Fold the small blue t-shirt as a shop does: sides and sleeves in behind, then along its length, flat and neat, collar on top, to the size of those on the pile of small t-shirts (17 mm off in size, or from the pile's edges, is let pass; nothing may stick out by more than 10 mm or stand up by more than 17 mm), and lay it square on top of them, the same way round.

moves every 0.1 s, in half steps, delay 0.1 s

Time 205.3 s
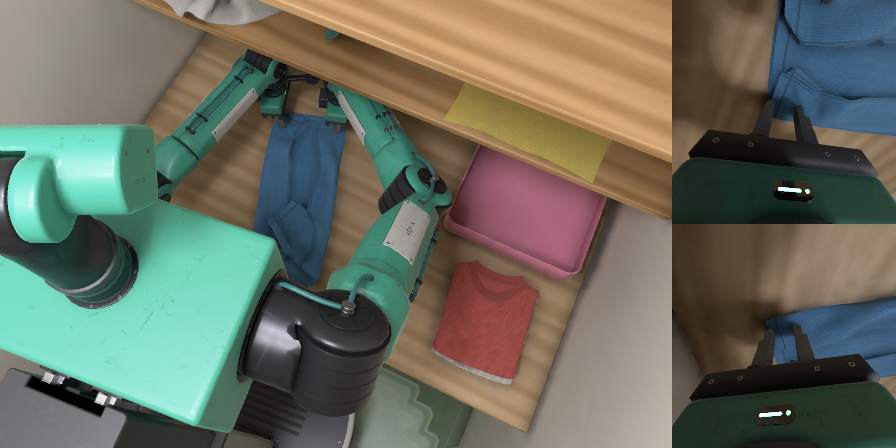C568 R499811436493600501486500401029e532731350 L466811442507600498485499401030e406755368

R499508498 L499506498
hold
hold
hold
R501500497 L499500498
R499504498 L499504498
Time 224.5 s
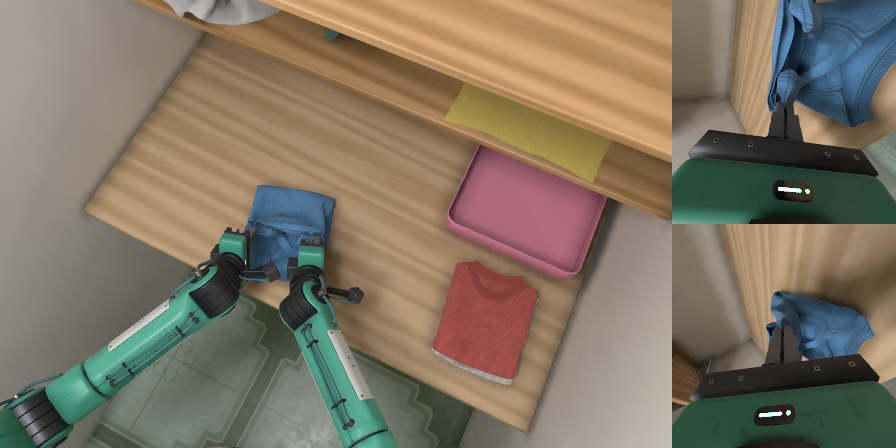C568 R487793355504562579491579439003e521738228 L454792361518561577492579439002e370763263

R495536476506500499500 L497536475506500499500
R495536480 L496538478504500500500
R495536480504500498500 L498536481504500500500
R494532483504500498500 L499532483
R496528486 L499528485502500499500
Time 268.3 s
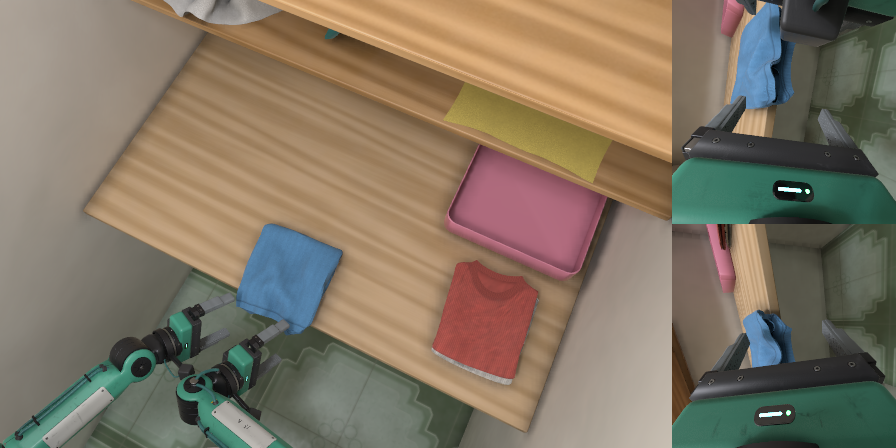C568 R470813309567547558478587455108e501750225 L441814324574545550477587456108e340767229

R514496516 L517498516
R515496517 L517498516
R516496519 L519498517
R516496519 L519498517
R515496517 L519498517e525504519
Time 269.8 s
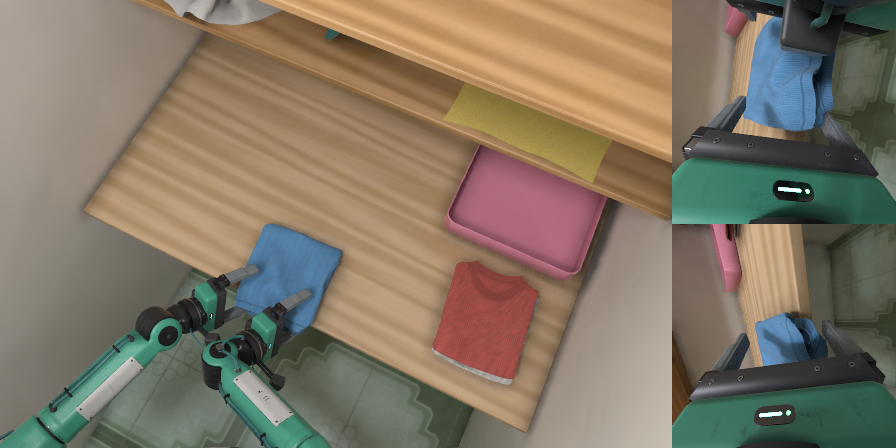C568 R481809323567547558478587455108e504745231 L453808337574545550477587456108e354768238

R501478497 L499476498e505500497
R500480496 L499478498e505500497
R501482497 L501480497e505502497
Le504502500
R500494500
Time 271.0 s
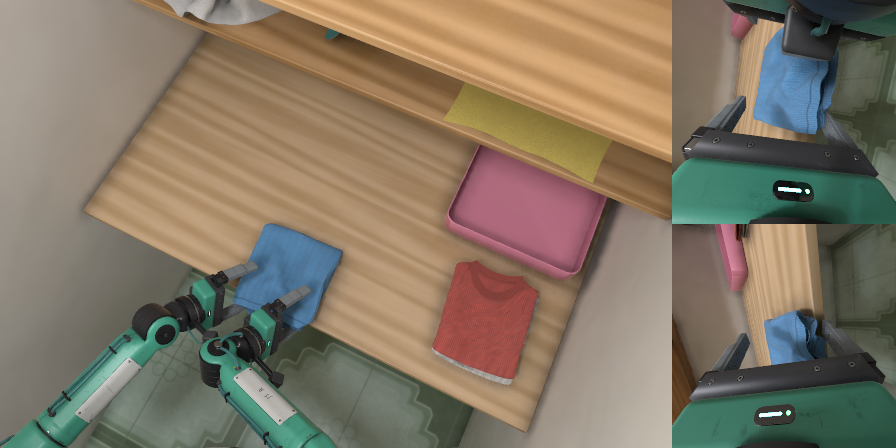C568 R481804323567547558478587455108e506744231 L454803337574545550477587456108e355769236

R497508493500500500488 L506506490500500500488
R497510493 L505510487
R496510491500500500485 L503510488500500500476
R496510491e496500502 L501510488
R498510492500500500489e496498502 L498508492500500500464
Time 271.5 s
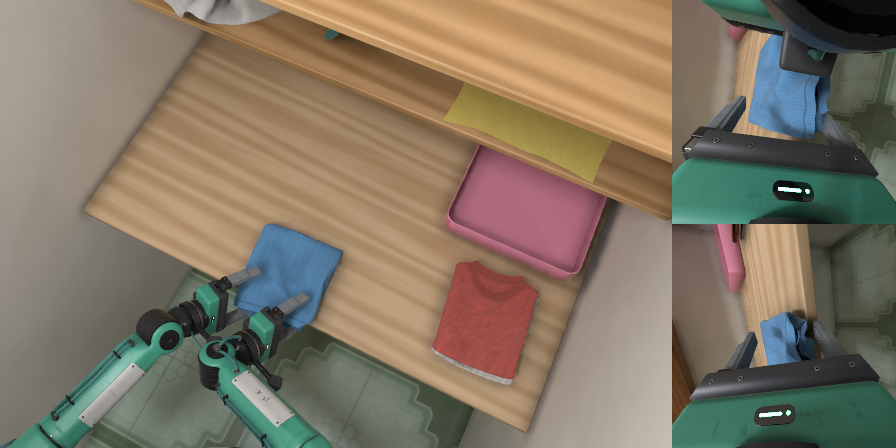C568 R480807322567547558478587455084e505745230 L455806334574545550477587455105e355769235

R498508492 L497508493
R496510491500500500487 L497508493500500500477
R497510493 L497510493
R498508492500500500489 L497510493500500500488
R497508493 L498508492
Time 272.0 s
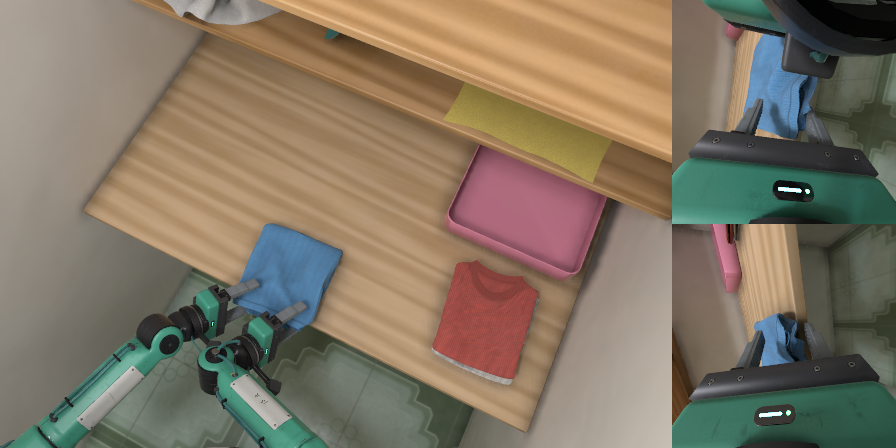C568 R479810320567547558478587455050e504745230 L454809333574545550477587455051e354769235

R497508493501500502489 L498508492500500500489
R497508493 L498508492e501502497
R499508494500500500490 L497506493502500499490e501502497
R499506494 L497504493
R497504495500500500492 L497506495500500500492
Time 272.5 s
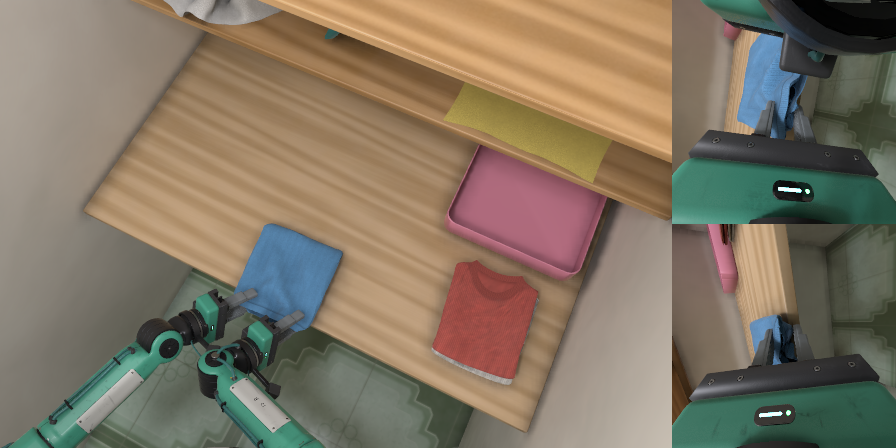C568 R479813319567547558478587455028e503746229 L453812331574545550478587456027e353769234

R497506493 L499506494
R497506493500500500492 L499504494500500500493
R497504495 L499504494
R497504495500500500493 L497504495500500500493
R500504496500500500493 L498504496500500500493
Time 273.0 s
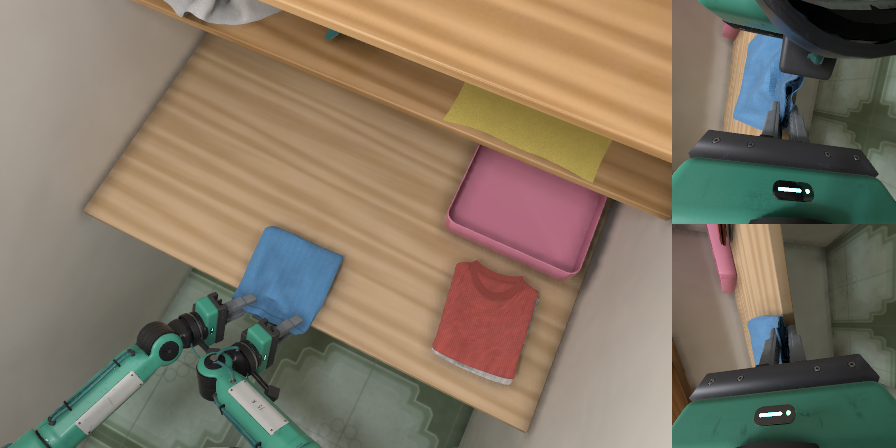C568 R478813318567546558478587456010e502747228 L453813330574544550478587456009e352769234

R499508494498500501495 L497508495498500501495
R500508496498500501495 L498506496498500501495
R500508496496500502495
R499508494
L498506496
hold
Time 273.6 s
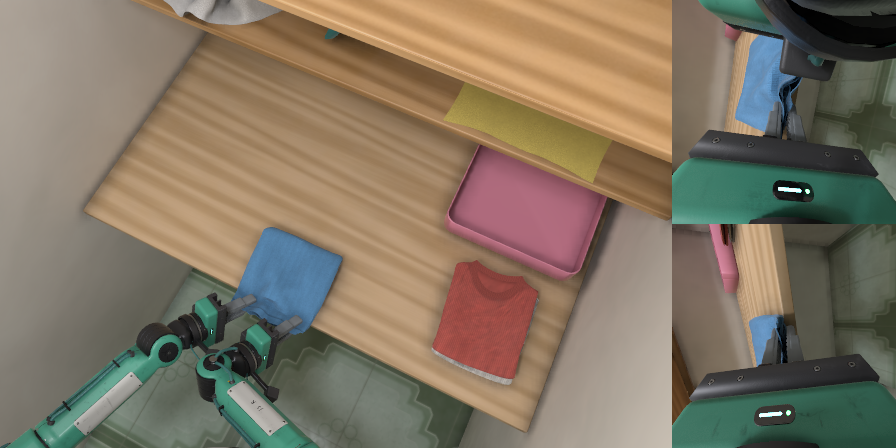C568 R478814318567545558479588457009e502747228 L453813330575543551479587456009e352769234

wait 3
R500496496495500504500 L501494497495502504500
R500484496494500505500 L499482498494502507500
R502474499493502503500 L500474500495500504500
R503466501496502502500 L503466501496498502500
R504462503496500502500 L503460505
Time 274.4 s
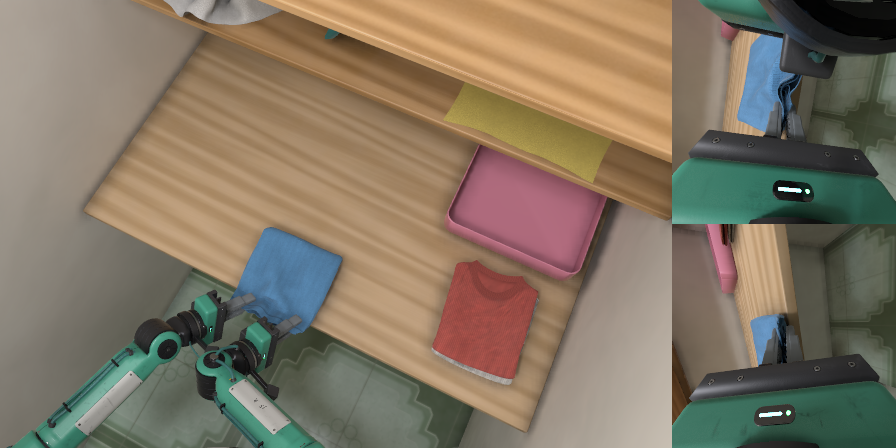C568 R478810318567549556476585453008e505746229 L453809330573547549476585454008e355769232

R504460503e520482510 L503460505496500502500e521500497
R503460507496500502500 L505460506
R506462508 L506462508496500502500
R507464510496500502500 L505464511495500503500
R507468510495500503500 L507466510495500504500
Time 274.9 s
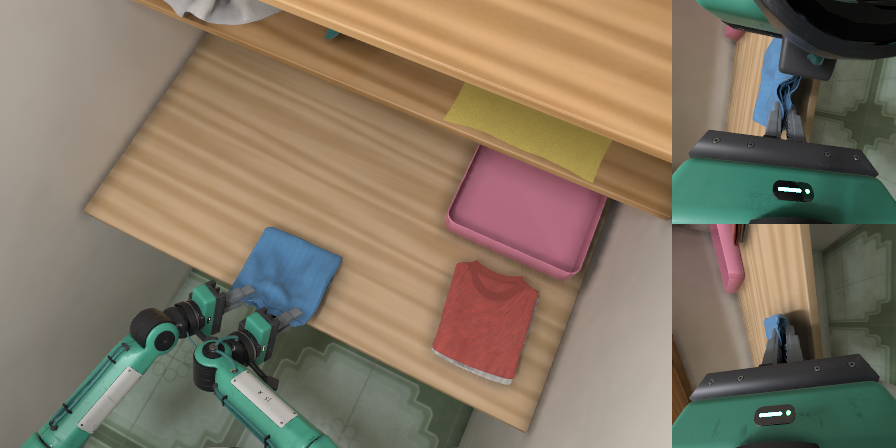C568 R479800320566552555475583451008e510742231 L454799333573550547475583451008e359769232

R506472508495500503500 L506472508497500504500
R505474506497500504500 L505476506496500502500
R502484504 L502486504
L500494500
hold
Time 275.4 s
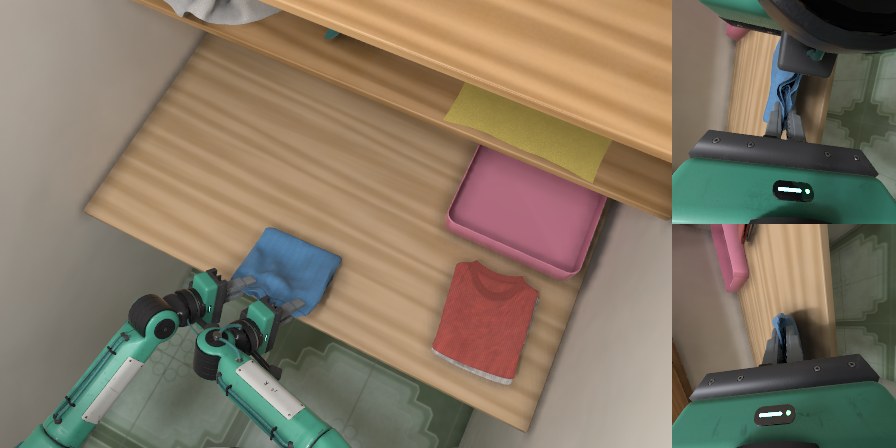C568 R480794323564555553473581448008e512740232 L455793335571553546473581448008e361769234

hold
hold
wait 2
Le473498528
L501498497e439492558
Le427484574
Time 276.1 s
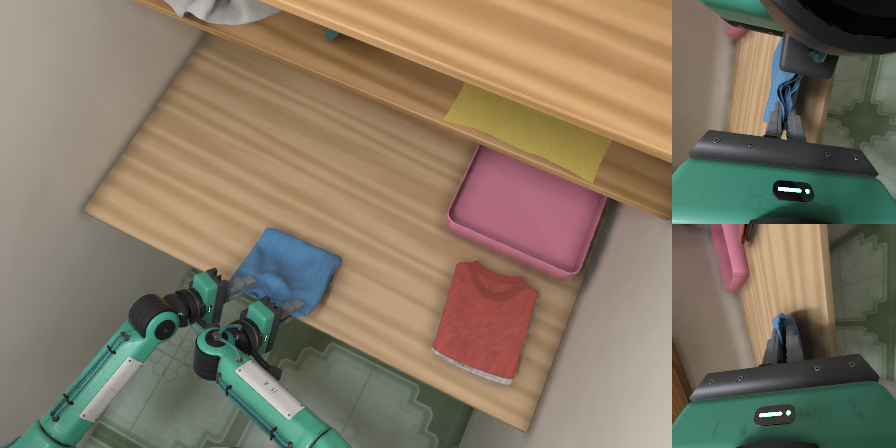C568 R480794322564555553473581448008e512740232 L456793335571553546473581448008e359769236

Le430478577
Le437474578
R501498497 Le444470577
Le452466576
Le460464574
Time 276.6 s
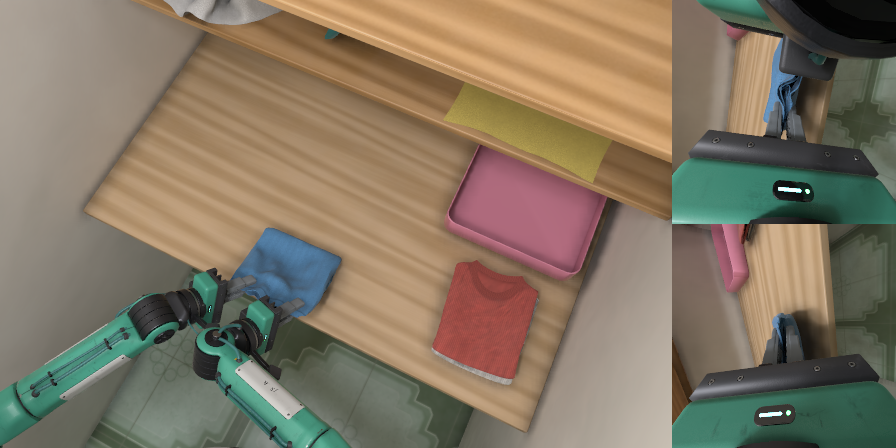C568 R480794323564555553473581448008e512740232 L456793335571553546474581448008e338762259

Le466462573
Le472460571
Le477458568
Le485470549
L499498498
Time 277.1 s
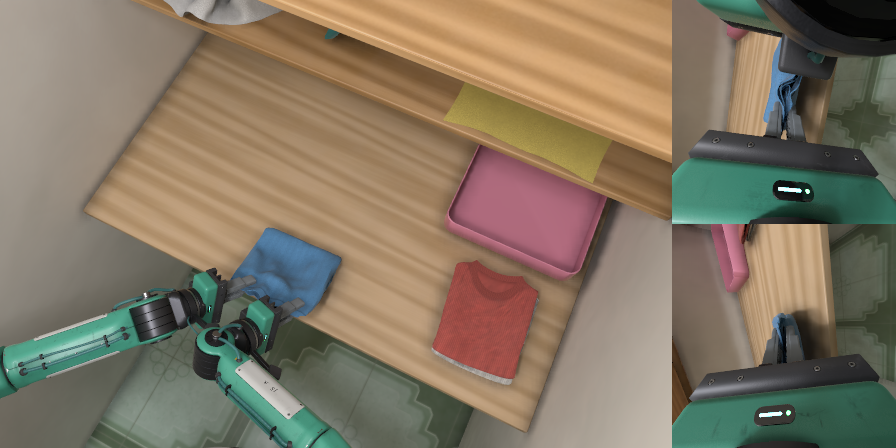C568 R480794323564555553473581448008e512740232 L456793335571553546474581448008e332753273

hold
hold
hold
hold
Re486520484
R499498498e472540464
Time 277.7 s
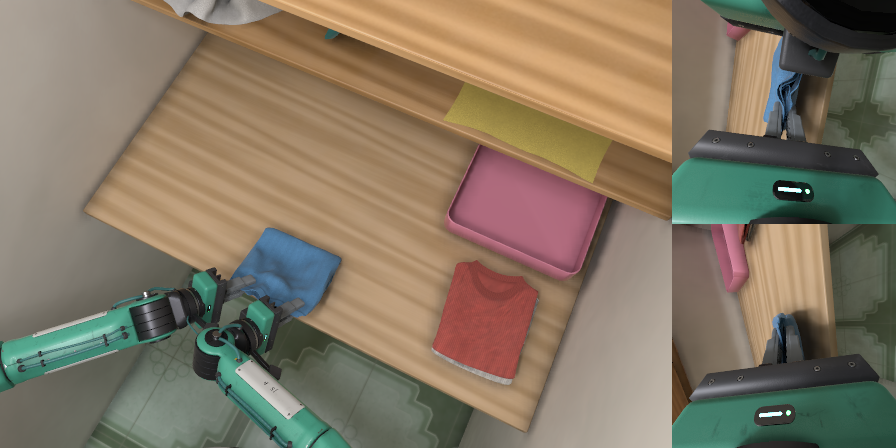C568 R480794323564555553473581448008e511742231 L455793335572553546473581448008e331752275

R499496498e464548457
Re460548457
Re455546457
Re452540459 L501498497
Re445536459
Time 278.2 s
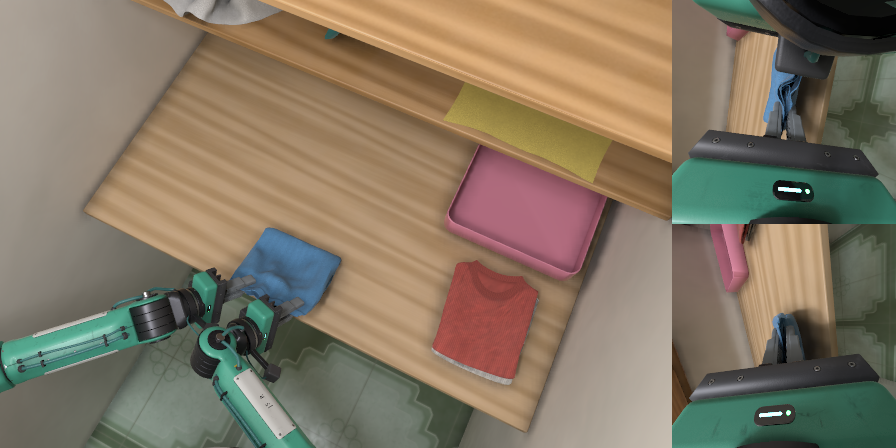C568 R480794323564556553473581447008e500754218 L455793335572553546473581448008e331752275

R501498497e454528469
R503498496e476514487
hold
hold
hold
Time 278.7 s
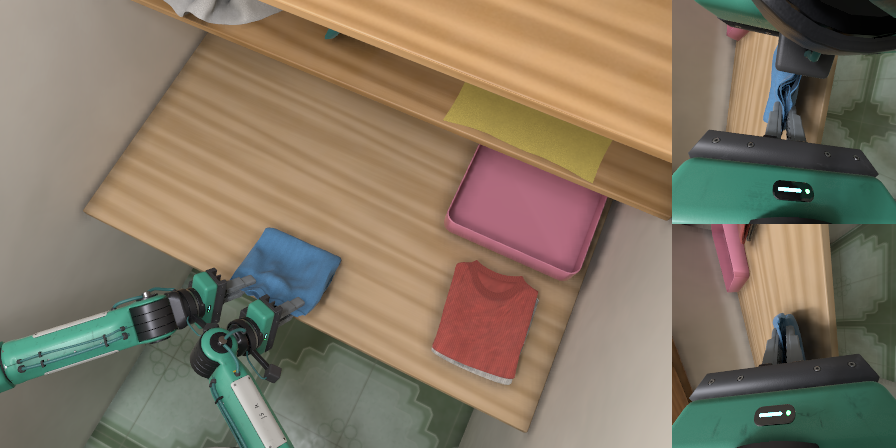C568 R480794323564556553473581448008e494758214 L456793335572553546473581448008e331752275

hold
R501496497 L501496497
R504488505 L504490503498500501500
R507480510497500499500 L509480509
R510476513496500500500 L510476513496500502500
R513474514495500503500 L511474515495500503500
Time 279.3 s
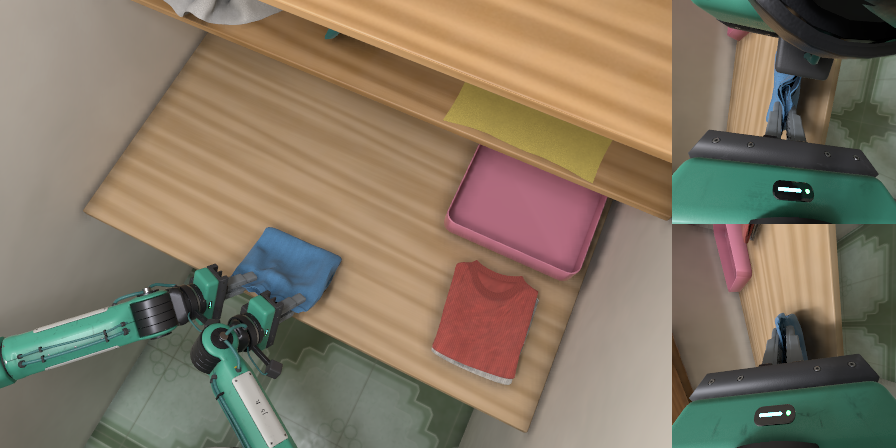C568 R482791325564556552473580446008e494757216 L457790337571554545473580446008e332750279

R513472514493500503500 L513472514493500503500
R513470514493500503500 L514470511493500503500
R514470511493500503500 L514470511491500504500
R516468510494498505500 L514470511491500504500
R515466508494498505500 L515468508492498506500
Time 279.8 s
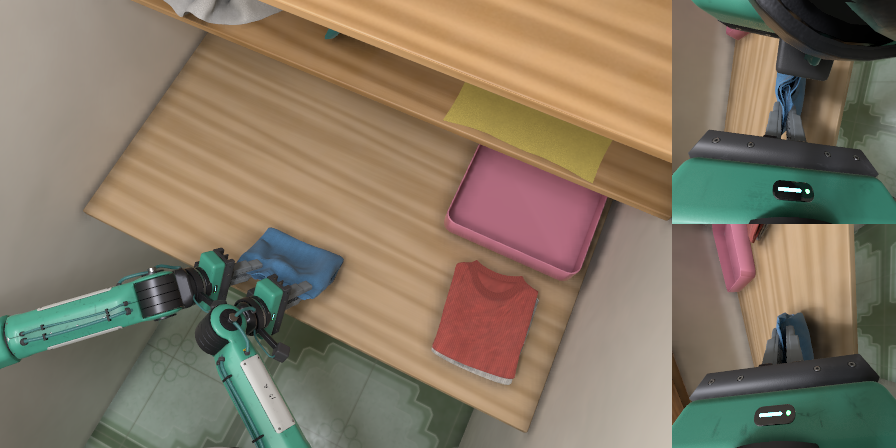C568 R485783329562562548471575441008e496754220 L460783341569559541471575440008e335746287

R516466506491500504500 L515466504492498506500
R514466502491500504500 L514464502491500504500
R514464502491498504500 L513464500491500504500
R514464498491498504500 L514464496491498504500
R514462493491498504500 L514462491491496504500
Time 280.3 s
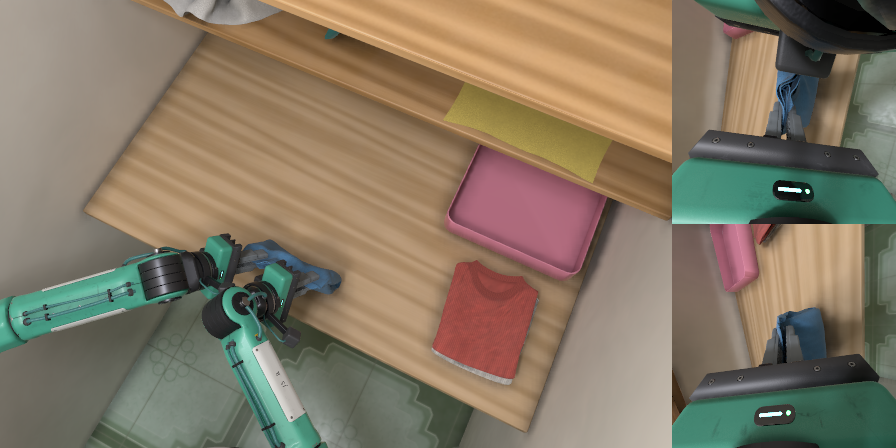C568 R489775330559568543469568434008e499751224 L464774342566566536468568434008e339742294

R516458492491496504500 L515458489491496504500
R518458491489494505500 L516458486489494505500
R520460491489492505500 L517458485489492505500
R523460492488490503500 L519460484489490505500
R524462491488490503500 L522460481489490505500
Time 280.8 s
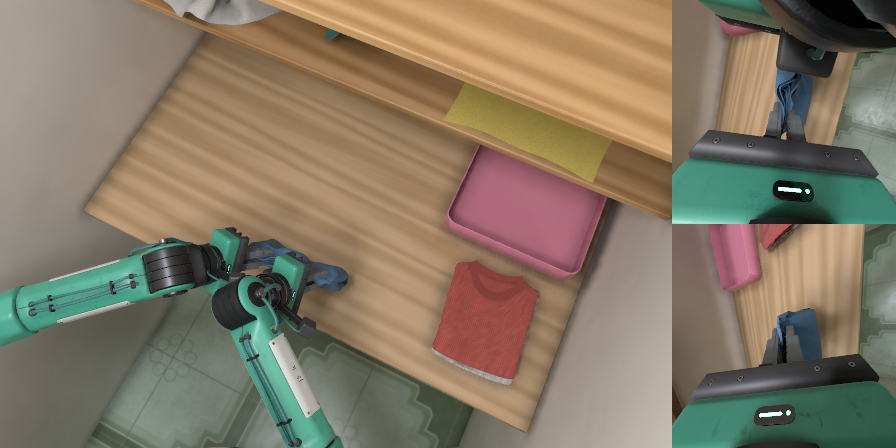C568 R493765329553574540470561427008e503749225 L468764340562571534470561427008e345740297

R524464491491490504500 L521464479491488504500
R525468488491488504500 L521468479491488504500
R524470484490488502500 L521470475491488504500
R522474481490488502500 L520474468490488502500
R521476475492488502500 L518476463492486502500
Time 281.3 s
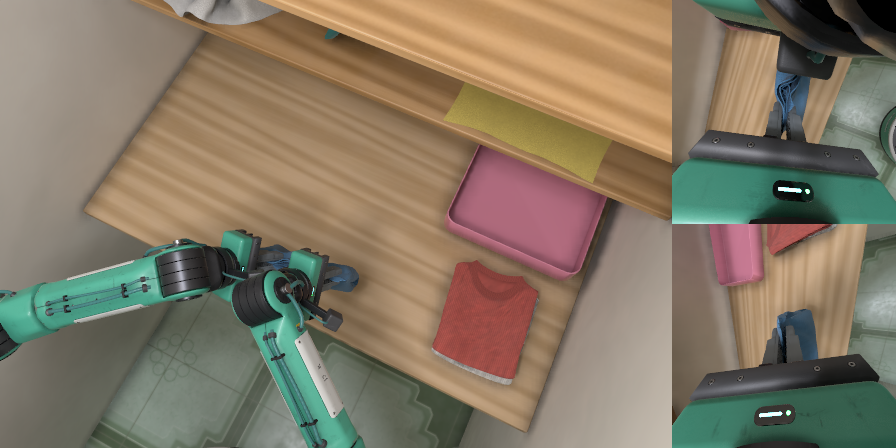C568 R500756326546580538478552418008e512745225 L474755333555577533477552418008e357741299

R521476470492486502500 L516476459492486502500
R518478467492486502500 L516476455493486503500
R518480467492486502500 L514480456493486503500
R518484467492488502500 L514484454492486502500
R516488468492488502500 L514488456494488501500
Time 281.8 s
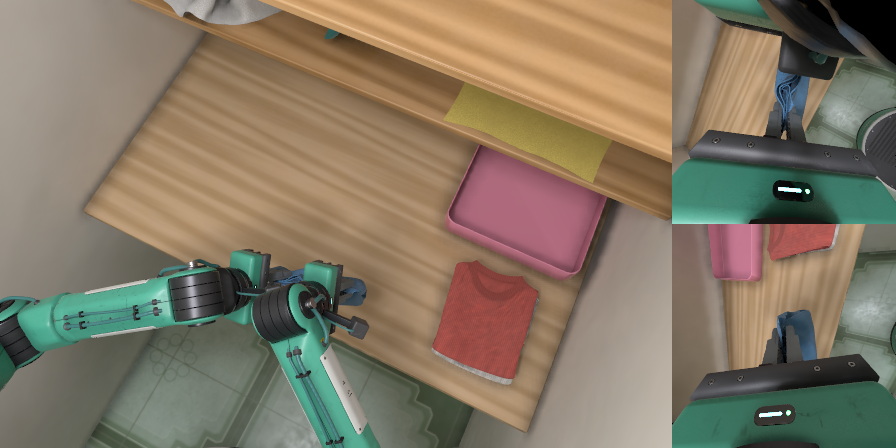C568 R505751319541583538487546412008e518744221 L478750323549580535487546412008e365742297

R512490470494488501500 L513490458494488501500
R511490471494488501500 L512490459494488501500
R513492472493488499500 L510492460494488501500
R511494473495488498500 L510492460494488501500
R509494472496490500500 L509492463496490500500
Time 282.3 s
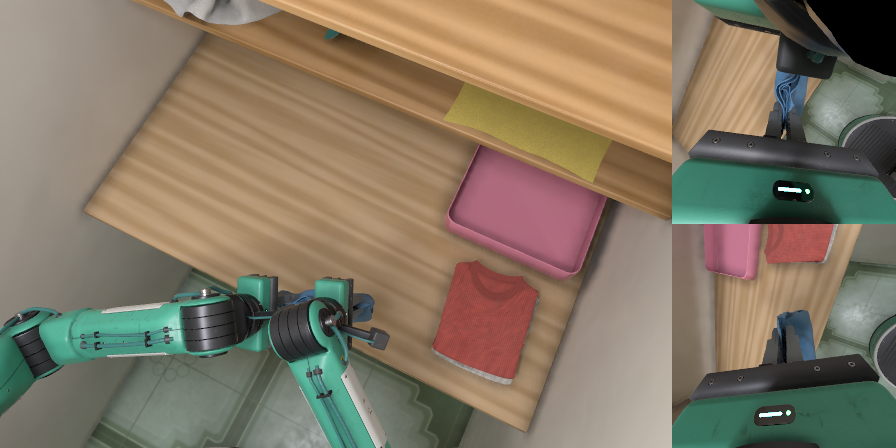C568 R510749311536586537498541409008e526743215 L482748311544582535498540409008e376746293

R507494472496490500500 L507494463496490500500
R505494473496490500500 L507496463496490500500
R505496473496490500500 L505496464496490500500
R505496473496492500500 L506496466496492500500
R504496476496492500500 L505496469497492499500
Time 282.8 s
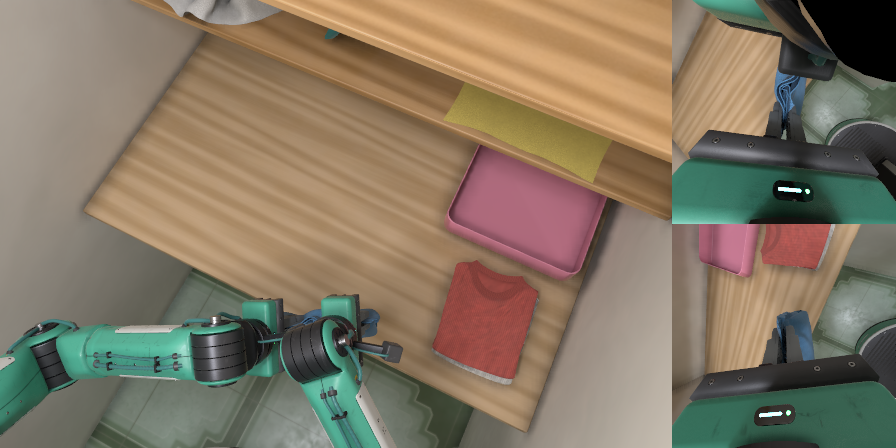C568 R512748304532587537505538407008e530743210 L484747303542584536505537407008e381748289

R503498479496492500500 L502498472497492499500
R500498487 L500498482
hold
R497498499
hold
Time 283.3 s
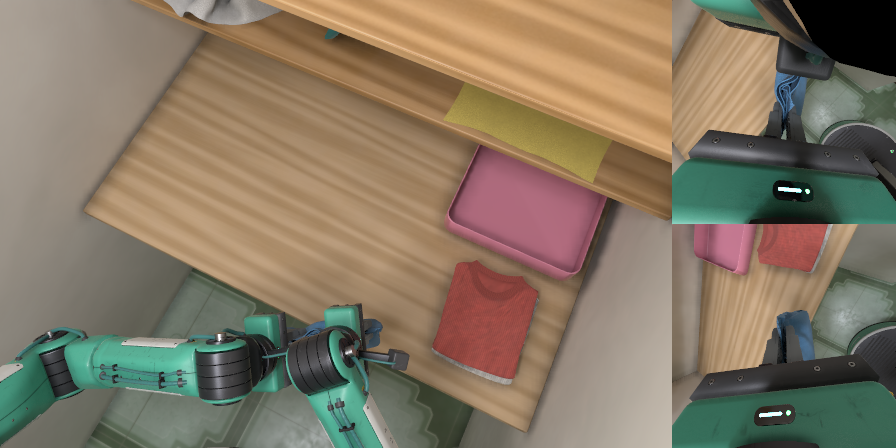C568 R513748301531588536509536407008e532743207 L485747298540584536509536407008e384749286

hold
hold
R496498497 L495498498
R495498498
hold
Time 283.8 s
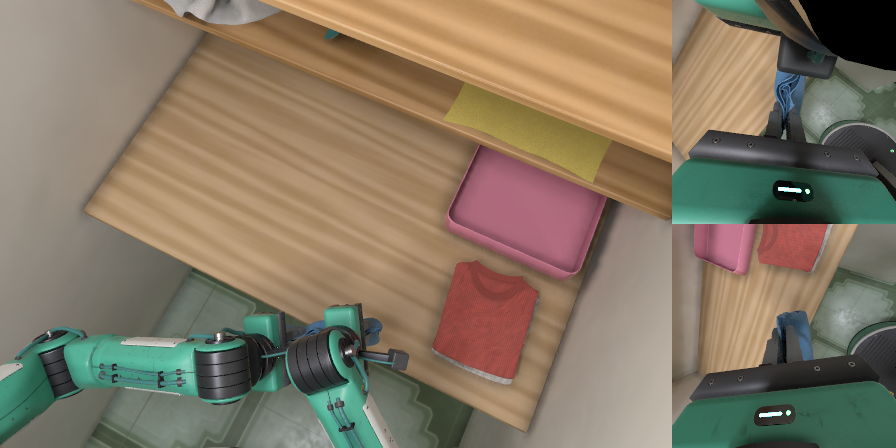C568 R512748301531588537509536407008e532743207 L485747298540584536509536407008e384749286

hold
hold
hold
hold
L497498499
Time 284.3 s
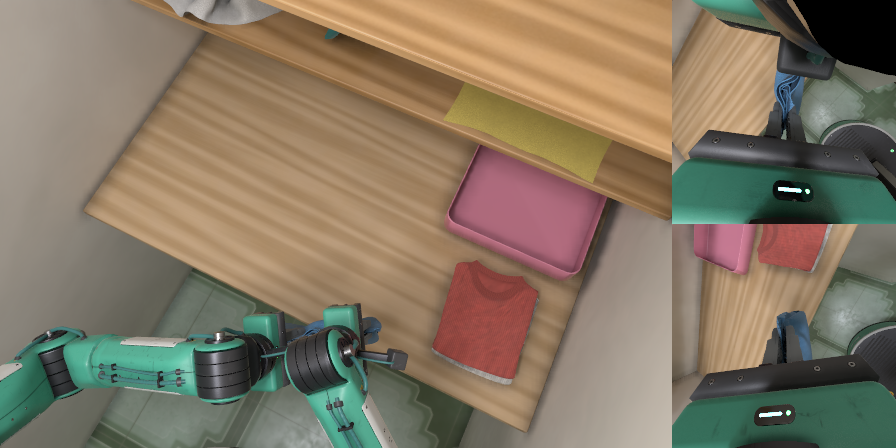C568 R512748301531588536509536407008e532743207 L485747298540584536509536407008e384749286

hold
B501501499
B505504493
B513509484
B522515474
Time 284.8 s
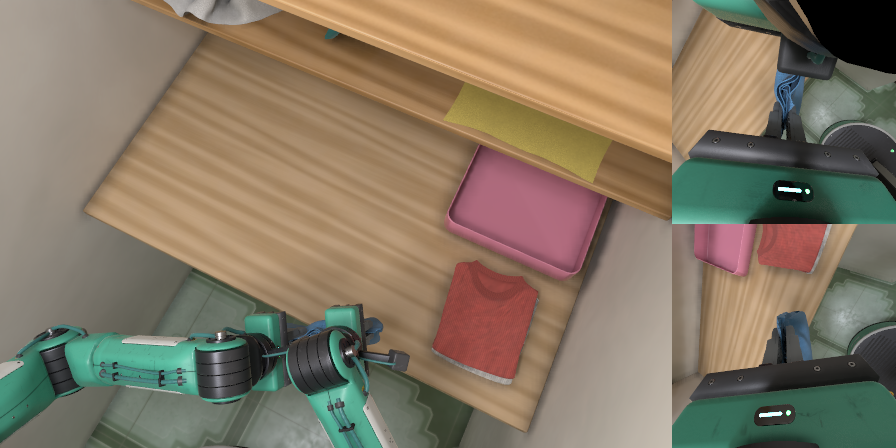C568 R514747301532588536507536407008e532743208 L487747299541584535507536407008e386749290

B531520465
B538524457
B544528449
B549531443
B553533438
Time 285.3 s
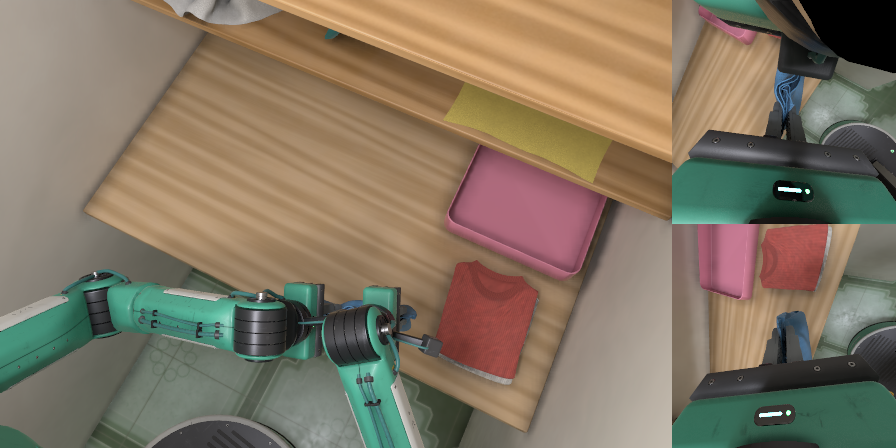C568 R532748308537588530491536407008e533743212 L504747310547584528491536407008e403749318

B556535435
B557536433
B557535434
B556534435
B553533438
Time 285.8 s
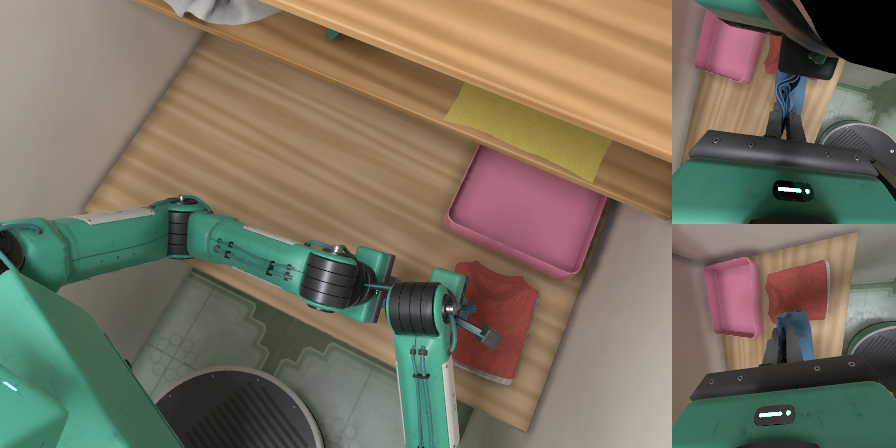C568 R558748310544588520468535412008e536743217 L532747320552584515468535412008e436749352

B549531443
B544528450
B537524457
B529520465
B521514474
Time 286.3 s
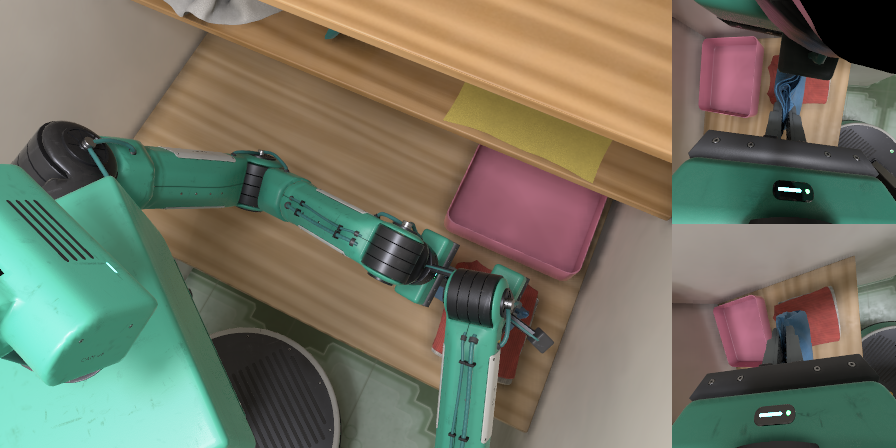C568 R577748309546588511453535419008e538743220 L554747323554584505453535419008e464749372

B513508485
B505504494
hold
hold
hold
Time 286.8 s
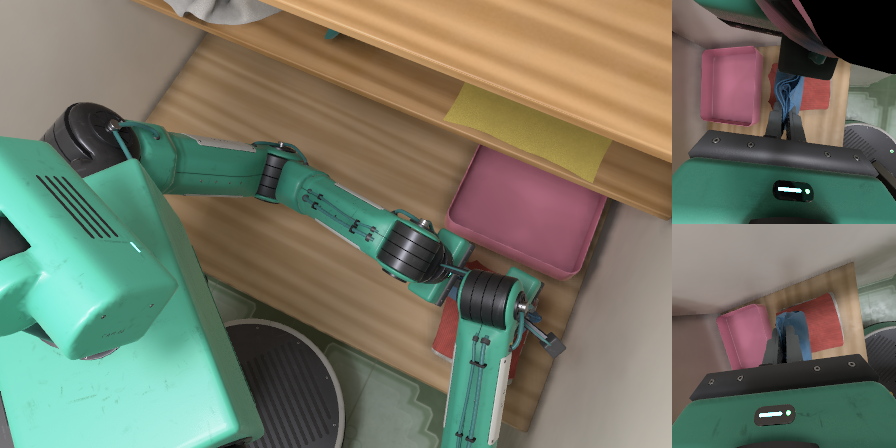C568 R579748307547588510451536421008e538743221 L556747322554584504451536421008e469749374

hold
hold
hold
hold
hold
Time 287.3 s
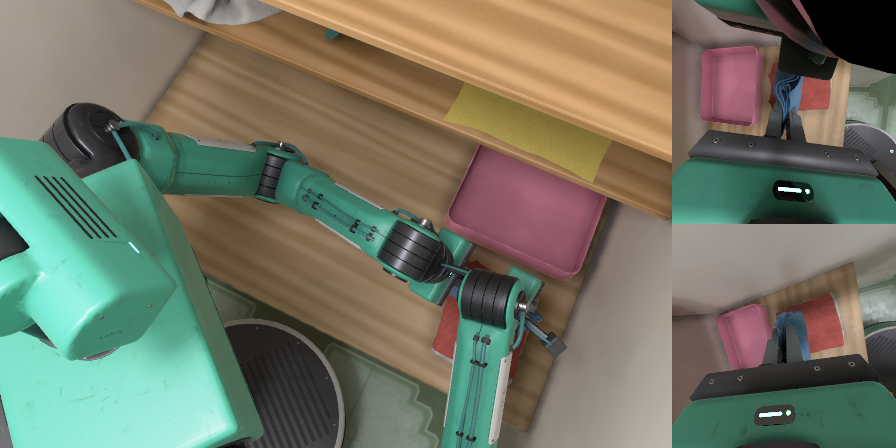C568 R580748307547588510451536421008e538743221 L557747322554584504451536421008e469749374

hold
hold
hold
hold
hold
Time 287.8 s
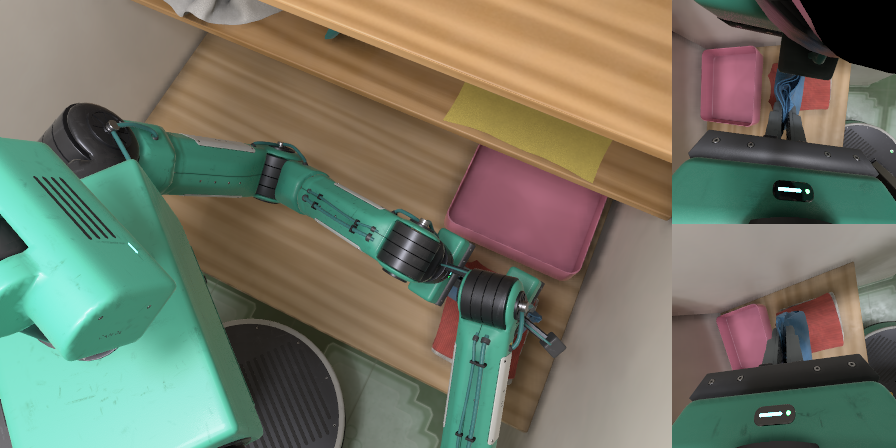C568 R580748307547588510451535421008e538743221 L557747322554584504451536421008e469749374

hold
R499498494500498500500 L496498491500498500500
R501498488502494499500 L496498482502494499500
R503498483502492499500 L498498477502492499500
R502498481500492500500 L499498474500492500500
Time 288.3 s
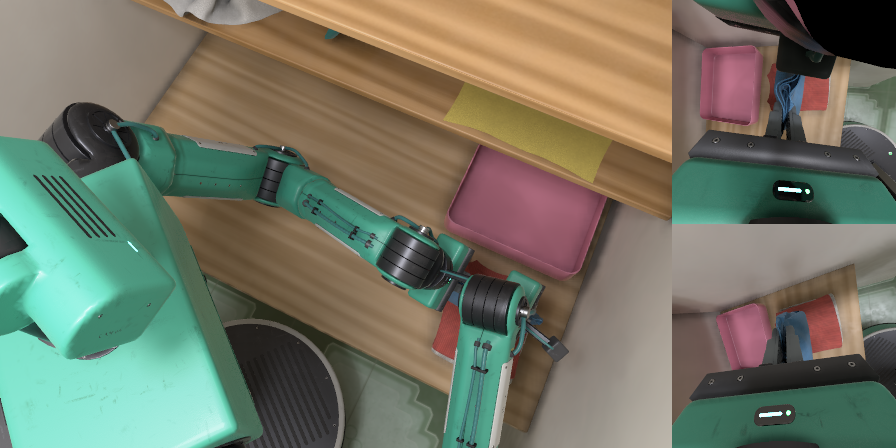C568 R580748306547588512453536419008e538743219 L556747320554584506453536419008e470749372

R502498481500490500500 L498498472500492500500
R500500482502490499500 L496500473502490499500
R500500480502490499500 L495498471502490499500
R498500477500490500500 L494498469500490500500
R498498477500492500500 L494500468500492500500
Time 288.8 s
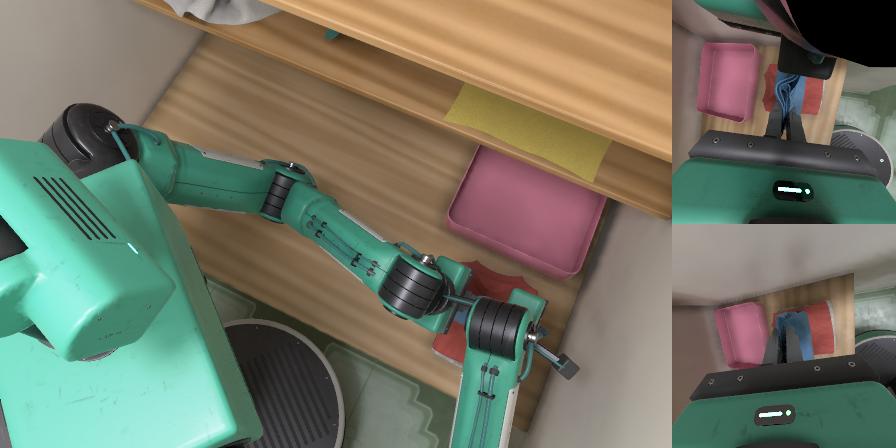C568 R581748299545587518462537415008e538742209 L556747311553584512462537415008e474750363

R498500477500494500500 L494502469502494499500
R497500475500494500500 L494500469500494500500
R494502474500494500500 L492500468500494500500
R493502472 L490502469
R491500471500498500500 L490502469
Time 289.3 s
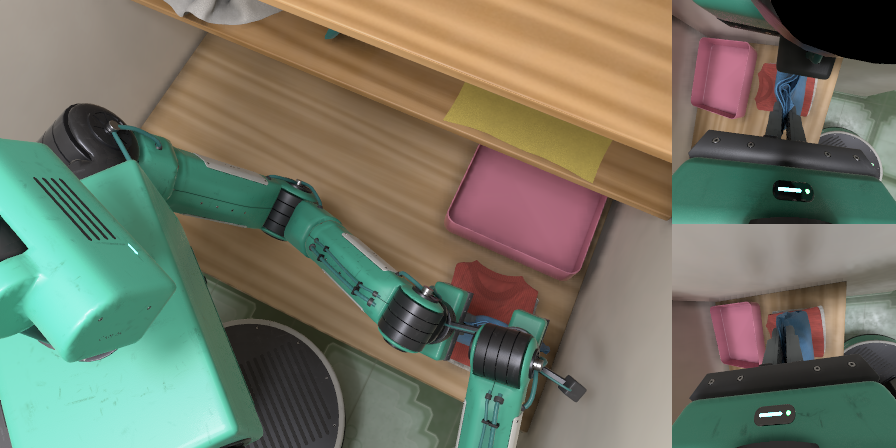C568 R581749293544587520466537414008e536740201 L555748303553584516466538414008e476750356

R488500470 L490502469
R487502468 L487502468
R486506467 L486504465
R486506467 L486504467
R487506473 L487506473
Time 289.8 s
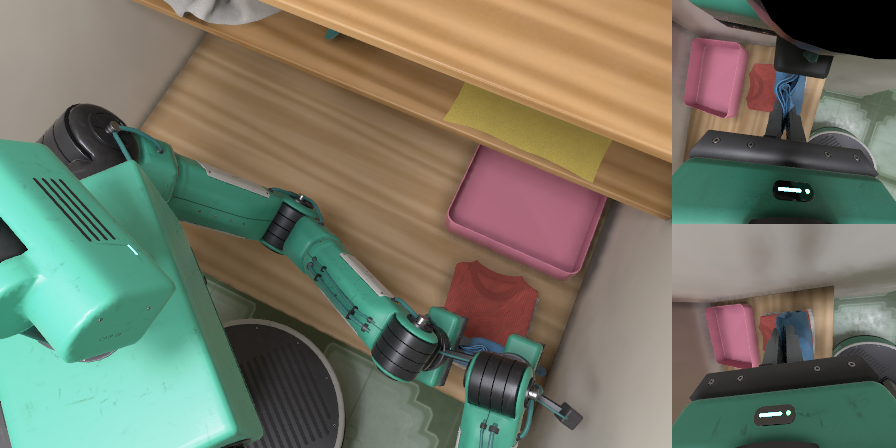C568 R579751283544587520466537413008e532739189 L553750293553583516466538414008e476751348

R489508481 L489508481
R492512488e484504485 L493512490
R495514494e485506492 L496514495
R496516497e489506492 L495518498
R497518499499500498500 L495518498
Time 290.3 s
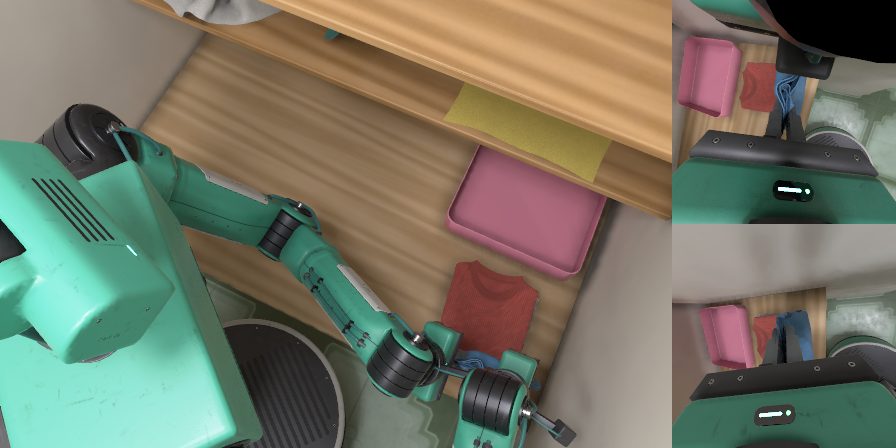C568 R577755280544587520466537413008e528739185 L552754289553584516466537414008e475752347

R497510499 L496510500
L498502501
R496498502
hold
hold
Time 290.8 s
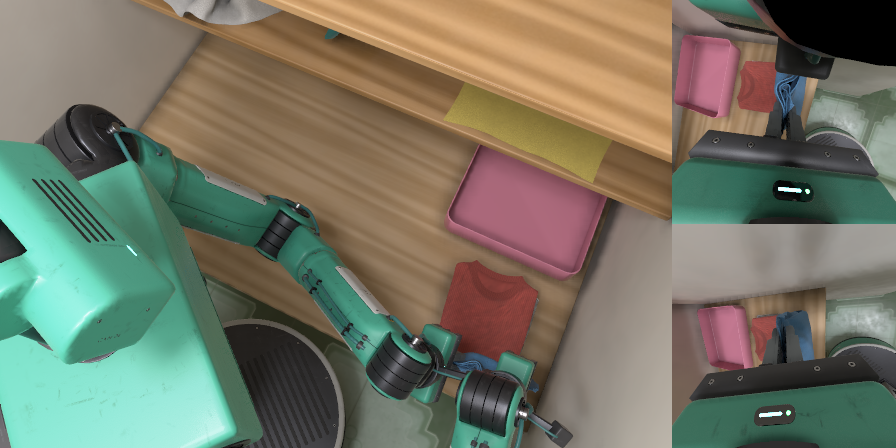C568 R577756279545587520467537413008e528740184 L552755289553584516466538414008e474752347

hold
hold
hold
hold
hold
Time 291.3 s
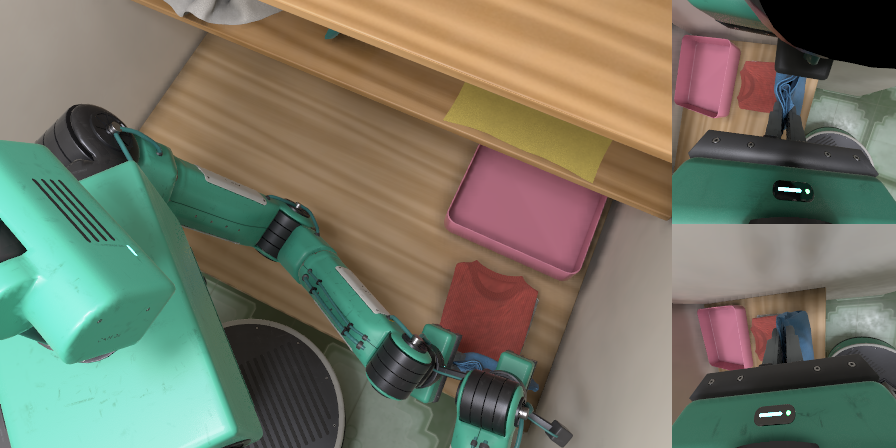C568 R577756279545587520467537413008e528740185 L552755289553584516466537414008e474752347

hold
R499506507 L497506508497498499500
R501514515 L499512516
R503514521498500501500 L501514522496498500500
R505508524496500502500 L505510524
